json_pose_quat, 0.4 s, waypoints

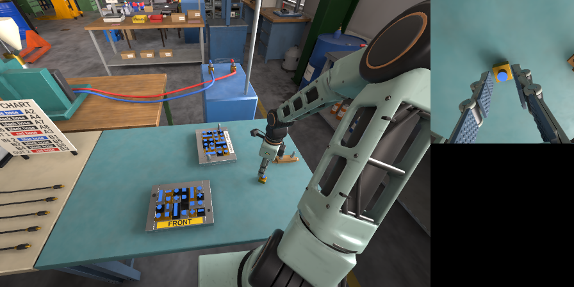R 425 -119 78, -1 0 -100, 83 -56 -1, 32. Base. Camera 0 129 703, 69 -6 -72, -8 -100 0
{"arm": {"position": [0.425, -0.119, 0.078], "rotation": [0.005, -0.884, -0.468, 0.004], "gripper": 0.032}, "base": [0.000, 0.000, 0.000]}

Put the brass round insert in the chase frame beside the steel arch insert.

{"arm": {"position": [0.419, -0.121, 0.069], "rotation": [0.002, -0.883, -0.469, 0.003]}}
